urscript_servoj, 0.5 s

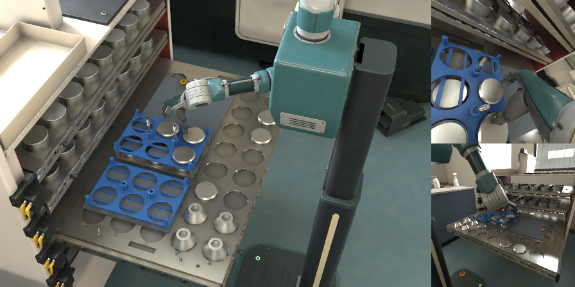R joints 2 29 -29 100 -9 -72 70, 471 -213 103, 2 0 -100, 84 -54 2, 86, tips 15 -4 125, 24 97 126, 6 97 125, -10 40 66, -21 39 59. Torso joints 813. Base. Camera -23 999 1394, 19 -66 -73, -96 -29 1
servoj([0.0421, 0.5017, -0.5063, 1.7506, -0.1583, -1.2549, 1.2140])
rq_move(28)
set_thumb([0.015, -0.004, 0.125])
set_index([0.024, 0.097, 0.126])
set_middle([0.006, 0.097, 0.125])
set_ring([-0.010, 0.040, 0.066])
set_little([-0.021, 0.039, 0.059])
set_torso([0.813])
set_base([0.000, 0.000, 0.0000])

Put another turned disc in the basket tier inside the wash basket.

servoj([-0.3137, 0.6439, -0.3980, 2.0342, -0.2349, -1.3075, 1.4175])
rq_move(27)
set_base([0.000, 0.000, -0.0002])
